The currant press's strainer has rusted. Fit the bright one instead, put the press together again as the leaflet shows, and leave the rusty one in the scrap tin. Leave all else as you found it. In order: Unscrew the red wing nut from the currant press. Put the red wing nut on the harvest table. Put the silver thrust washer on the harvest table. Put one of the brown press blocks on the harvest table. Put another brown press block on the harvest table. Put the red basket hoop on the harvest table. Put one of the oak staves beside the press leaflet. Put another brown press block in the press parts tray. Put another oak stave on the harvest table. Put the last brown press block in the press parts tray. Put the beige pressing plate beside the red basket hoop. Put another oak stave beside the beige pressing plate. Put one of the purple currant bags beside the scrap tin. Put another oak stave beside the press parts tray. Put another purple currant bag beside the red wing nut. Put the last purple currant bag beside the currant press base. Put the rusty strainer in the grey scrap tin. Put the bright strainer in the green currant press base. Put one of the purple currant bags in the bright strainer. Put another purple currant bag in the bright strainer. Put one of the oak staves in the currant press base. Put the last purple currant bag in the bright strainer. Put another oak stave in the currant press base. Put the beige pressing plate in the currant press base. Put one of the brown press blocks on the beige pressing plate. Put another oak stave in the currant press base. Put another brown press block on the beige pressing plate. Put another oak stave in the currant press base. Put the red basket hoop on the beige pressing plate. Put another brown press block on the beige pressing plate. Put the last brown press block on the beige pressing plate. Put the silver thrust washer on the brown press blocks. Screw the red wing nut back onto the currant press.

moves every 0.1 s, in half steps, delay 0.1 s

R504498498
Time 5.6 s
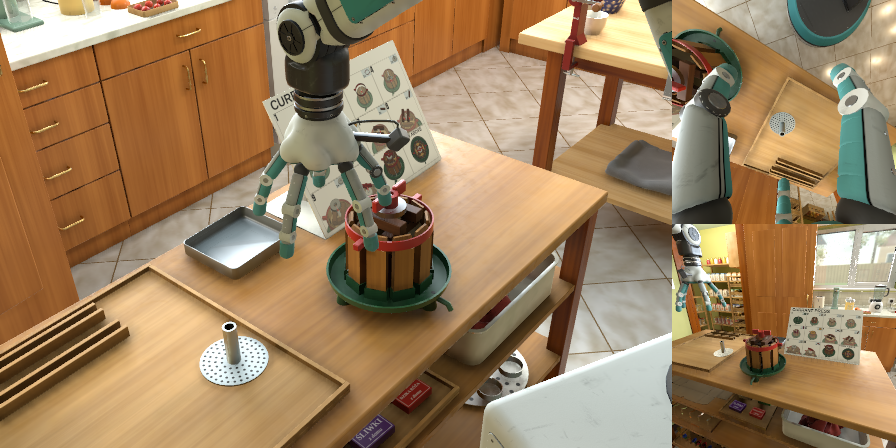C535 R489634451500600500408500461158t500410647i585472647m553573647r447573647l415472647e554523388

Ri502499499l498499499
Ri510497495l490497495
R502498500i519494490l481494490
Ri518494489l482494489
Ri517495487l483495487
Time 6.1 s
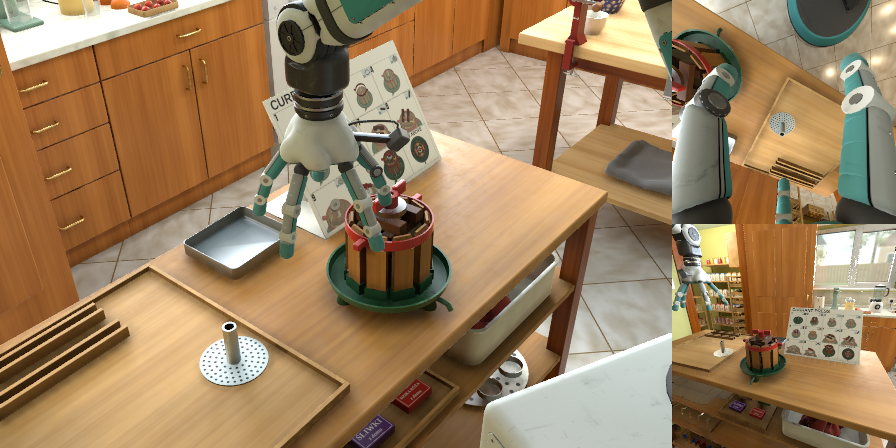C535 R489634451500600500408500461158t500410647i600467640m553573647r447573647l400467640e554523388

hold
Ri509497492l491497492
hold
Ri504499496l496499496
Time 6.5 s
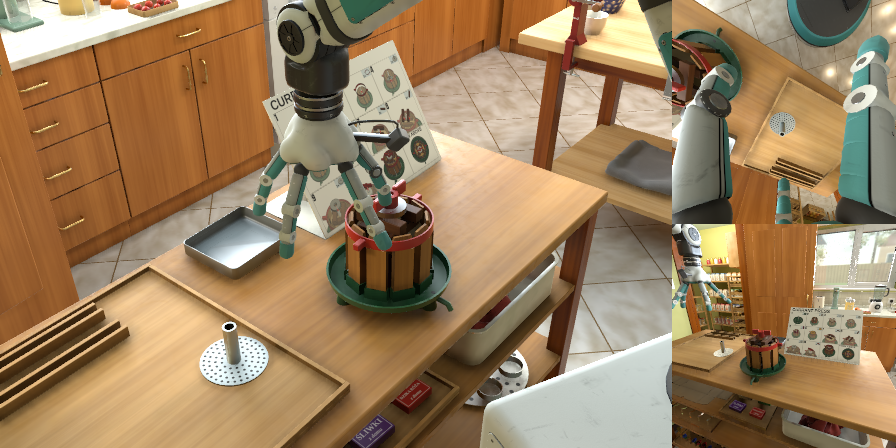C535 R489634451500600500408500461158t500410647i611464631m553573647r447573647l389464631e554523388

Ri502499498l498499498 B503500500
B510500500
B520500500
B529499500
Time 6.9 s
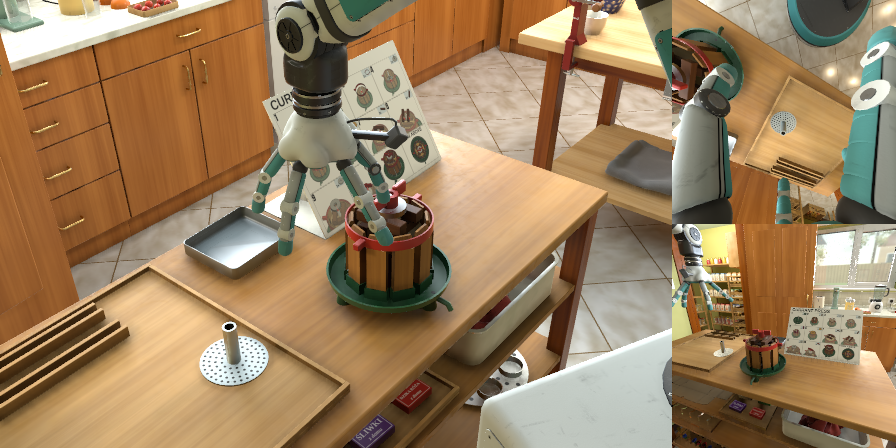C535 R488634454500600500408500461158t500410647i613463629m553573647r447573647l387463629e552523392

B537499500
B542499500
B545499500
B545499500
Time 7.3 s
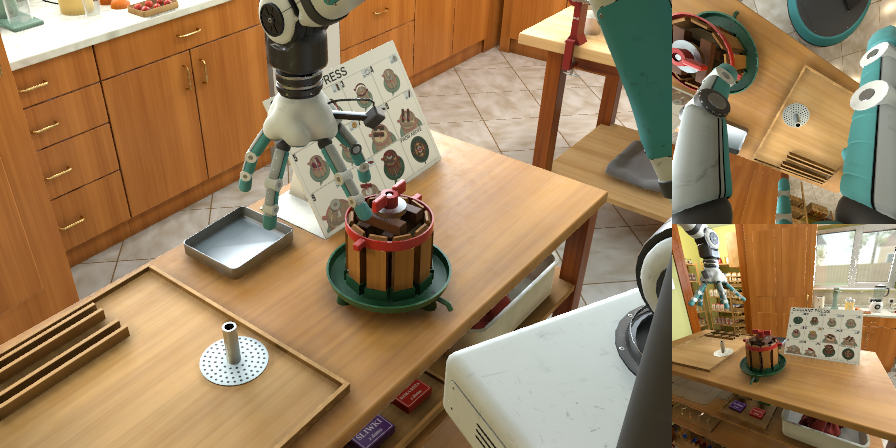C535 R482634469500600500408500461158t500410647i613463629m553573647r447573647l387463629e547523404

B543500500
B538500500
B532499500
B525499500
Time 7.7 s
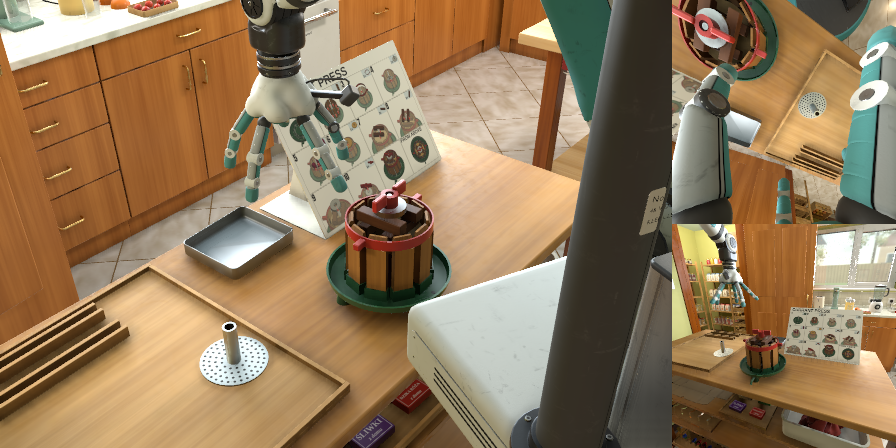C535 R474635488500600500408500461158t500410647i613463629m553573647r447573647l387463629e539523425

B516500500
hold
hold
R504496496
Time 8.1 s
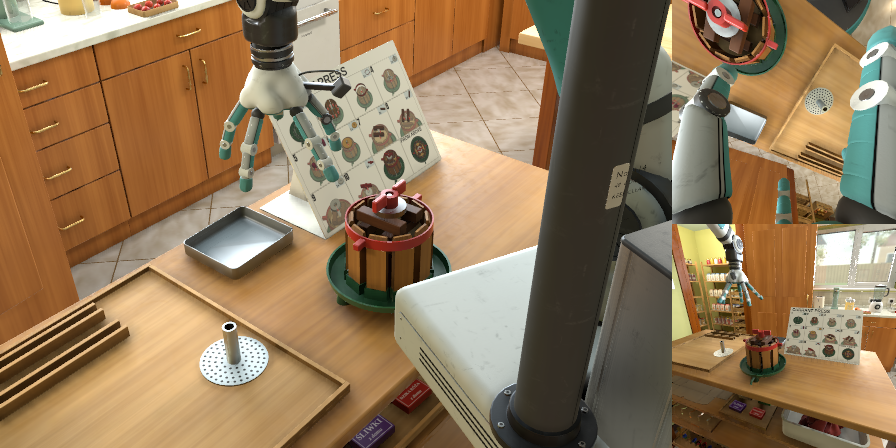C535 R473634491500600500408500461158t500410647i613463629m553573647r447573647l387463629e538523428

hold
hold
hold
hold
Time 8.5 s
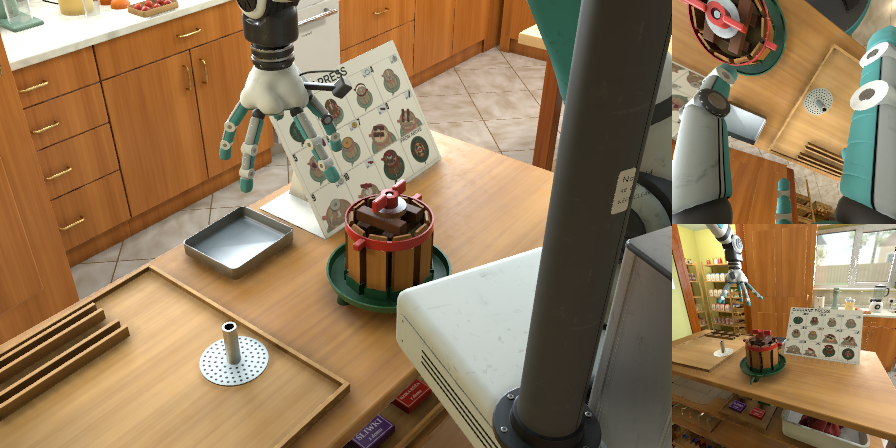C535 R473634491500600500408500461158t500410647i613463629m553573647r447573647l387463629e537523428

hold
R520500505500506500500t500502500m499498500r501498500
R538506515500512500500t500506500m497496500r503496500
R561510524500520500500t500509500m495493500r505493500
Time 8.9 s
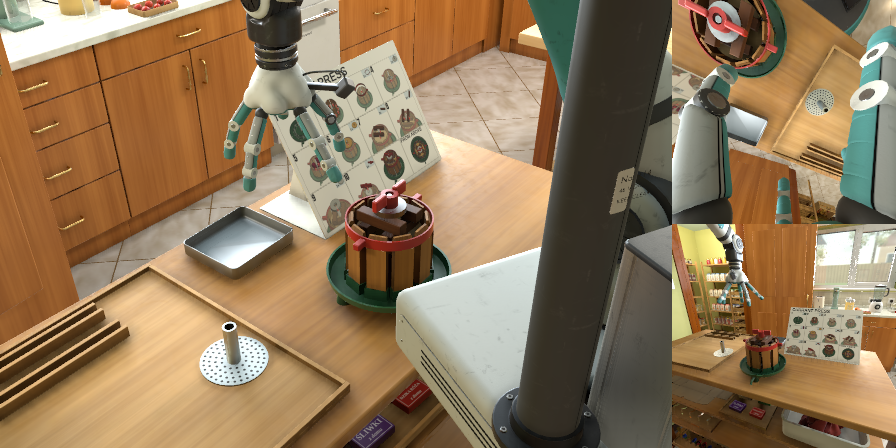C535 R475635492500600500407500464158t500412647i613463629m552571647r448571647l387463629e538523429

R581514530500528500500t500510500m494492500r506492500
R595516535500532500500t500509500m494492500r506492500
R601518539500534500500t500507500m494492500r506492500
R601520539502534500500t500505500m494492500r506492500
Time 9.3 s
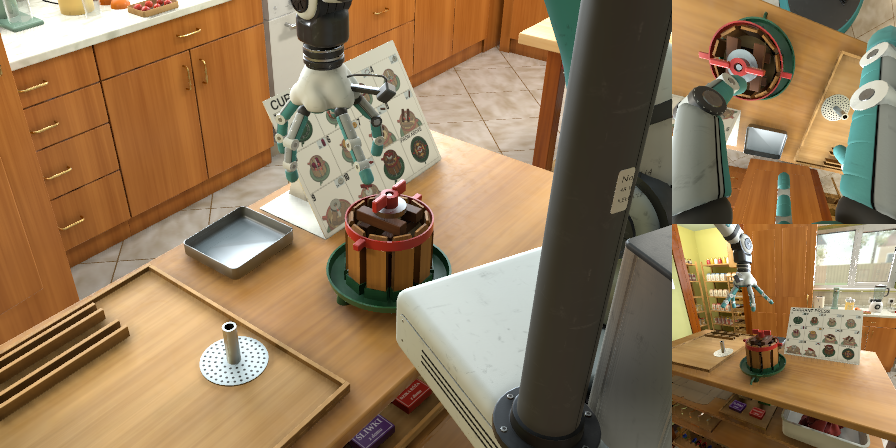C535 R493638500500600499401500485136t500424647i613463629m545561647r455561647l387463629e544521430

R597524535502532500500t500505500m494491500r506491500
R585534531500530500500t500506500m494491500r506491500
R569544526500524498500t500507500m493491500r507491500
R543544517500514498500t500508500m493491500r507491500
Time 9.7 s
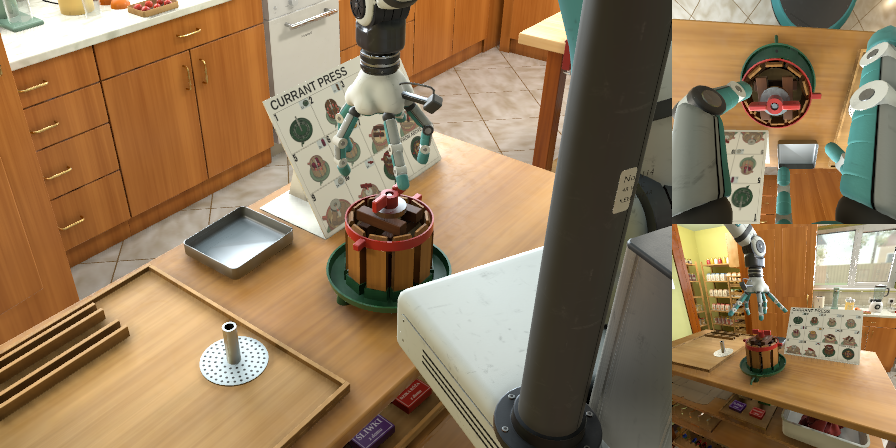C535 R513645508499600500400499509114t500431647i613463629m537551647r463551647l387463629e550521434

R518538505t500508500m493491500r507491500
R506520500t500508500m493491500r507491500
R502504498t500508500m493491500r507491500
R502498498t500508500m493491500r507491500
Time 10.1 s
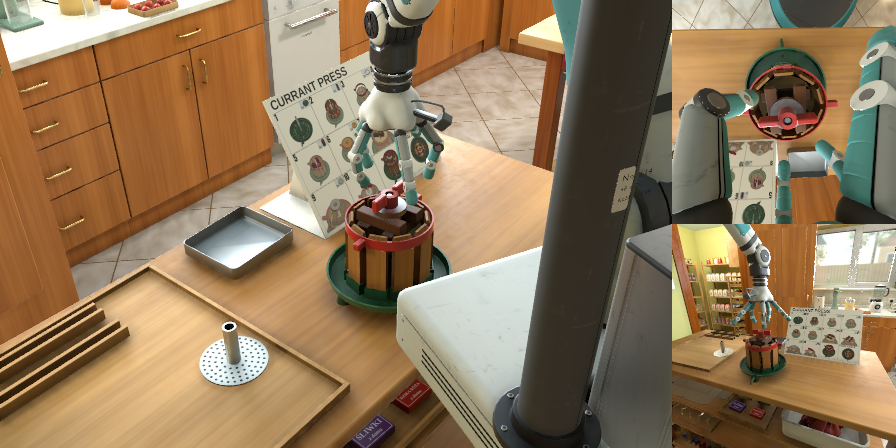C535 R516652509500600500401500513086t500443647i613463629m528539647r472539647l387463629e550524439

Rt500509500m493491500r507491500
Rt500510500m497495500r503495500
Rt500511500m497495500r503495500
R504498498t500511500
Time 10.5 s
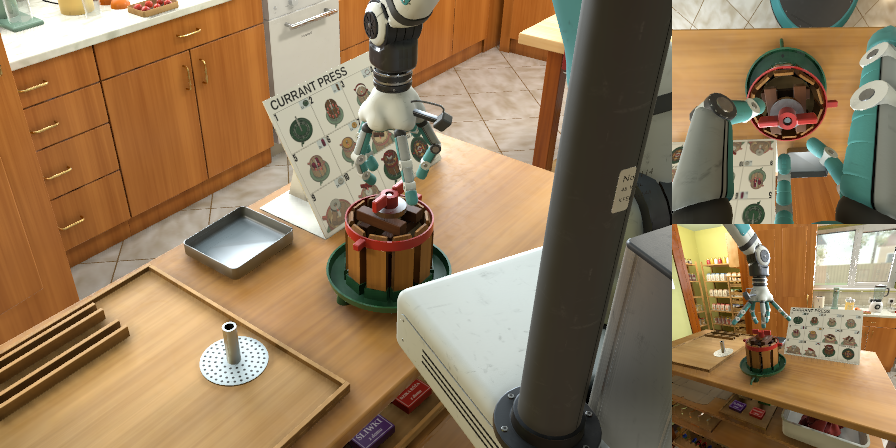C535 R516652509500600500401500513066t500453647i613463629m522531647r478531647l387463629e550524439

R504496498t500506500
Rt500506500
Rt500503499i499500501m498498499r502498499l501500501
Rt500506498i497501502m496495498r504495498l503501502
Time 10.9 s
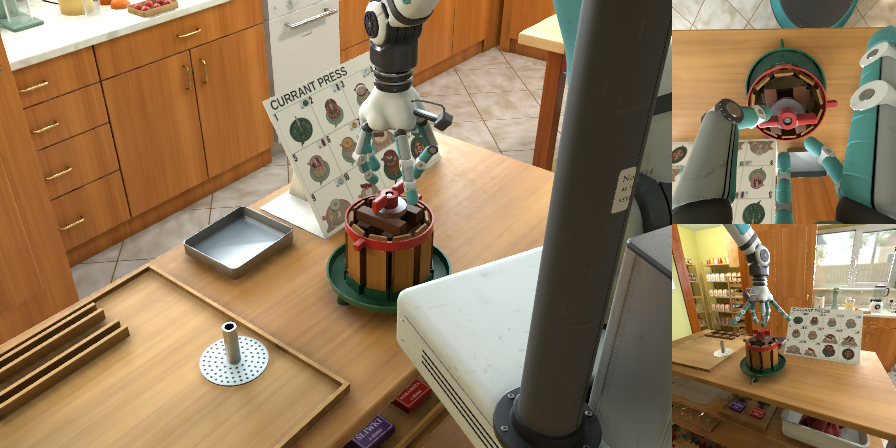C535 R516652509500600500401500512055t500464647i613463629m521528647r479528647l387463629e550524439

Rt500502500i500501500m500500499r500500499l500501500
R502502502500496500500i501500499m501501500r499501500l499500499
R498510506500490500500
R496522510500486500500m501501501r499501501
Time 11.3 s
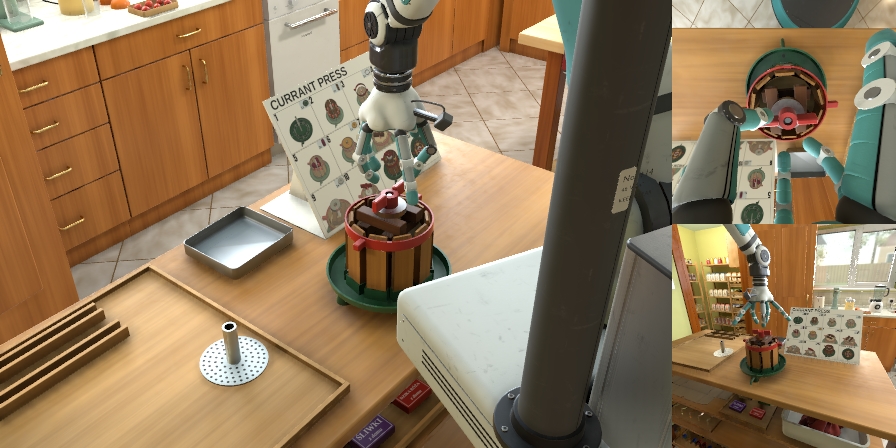C535 R516653510500600500400500509052t500466647i613464629m520527646r480527646l387464629e549525440

R496532510500486502500
R498536506502490502500
R500534502502496500500
R500524498500488500500
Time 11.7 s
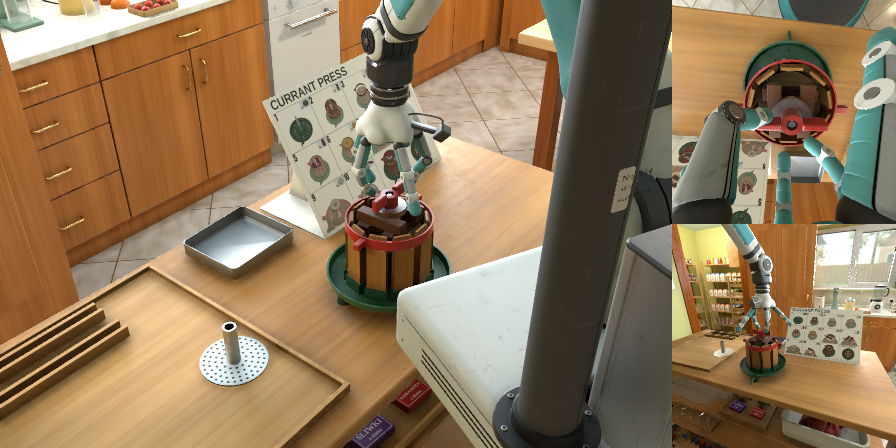C535 R515660512500600500400500502053t500466647i613463629m520528647r480528647l387463629e547527444

R500510496500470500500
R500500496500458500500
R500498496500450500500
R498498498500444502500
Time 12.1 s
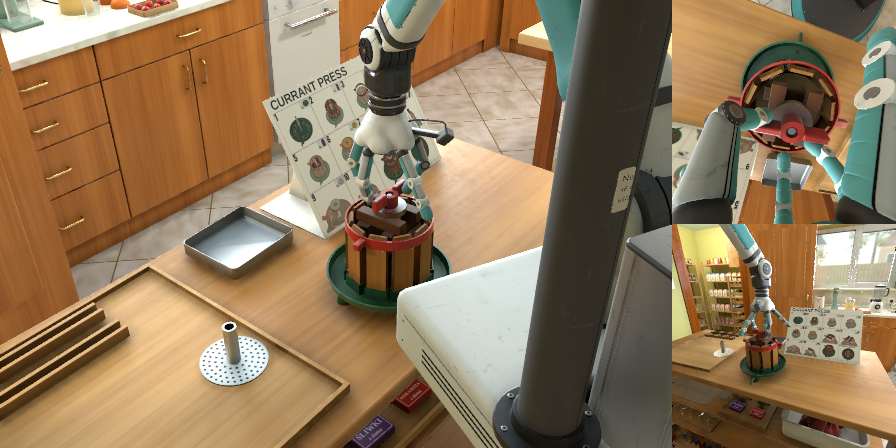C535 R514663511500600499403500477054t500465647i613463629m520528647r480528647l387463629e546529445

R498498498502440502500
R498498498502432500500
R498498496500424500500m504498500
R498498494500414500500t500501499m505498500
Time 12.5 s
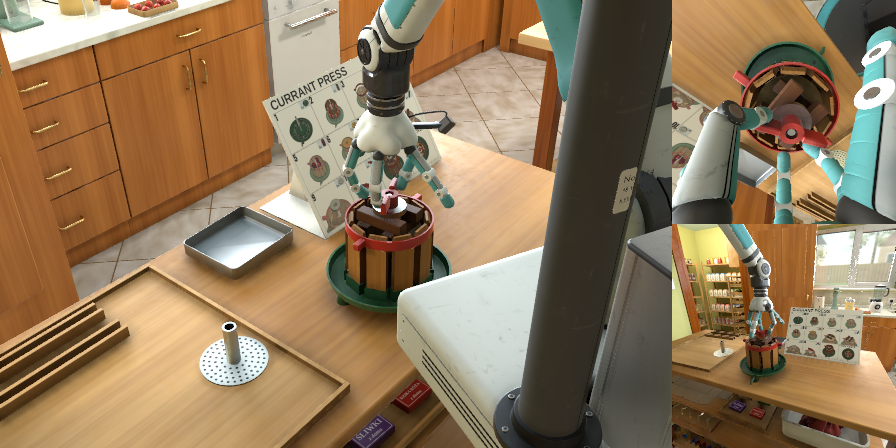C535 R513662510500600500430500429054t500465647i613463629m519529647r479528647l387463629e546529445

R502498490500404500500t500501499
R504498490500418500500
R504498494500458502500m502498500
R504498498500488502500
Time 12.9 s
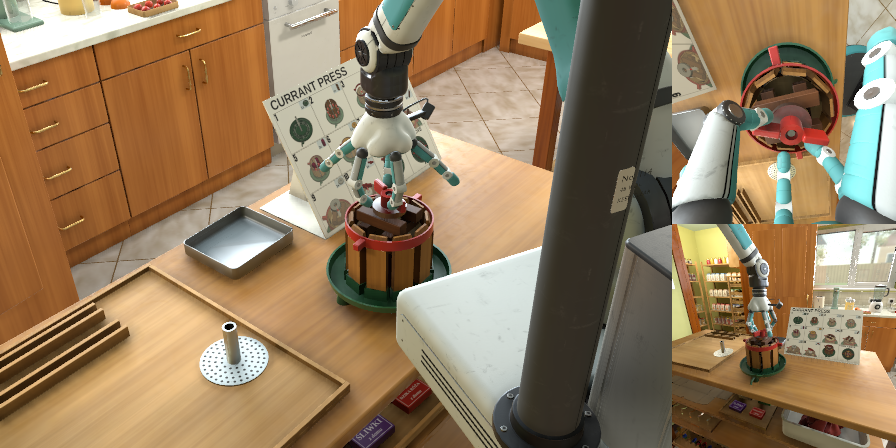C535 R513662509500600500477500403053t500466646i613463629m521528647r479528647l387463629e546528444

Rt500499501m502498500
hold
R502498498t500498501m503499500r499501500
R490496488t500496500m505503500r497504500
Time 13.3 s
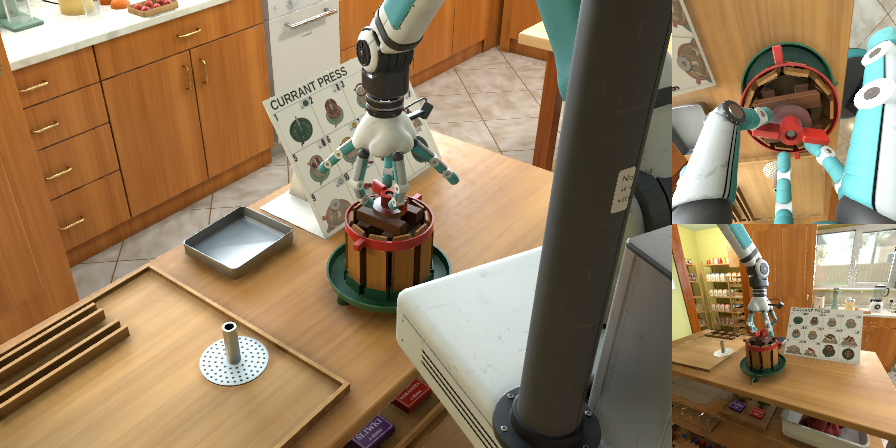C535 R513662509500600500478500402054t500465647i613463629m521528647r479528647l387463629e546528444

R473496477t500500499m502500500r500501500
R465496461t500498500m501503500r499502500
R464498447m499502500
R482498437t500497499m501505500r497504500
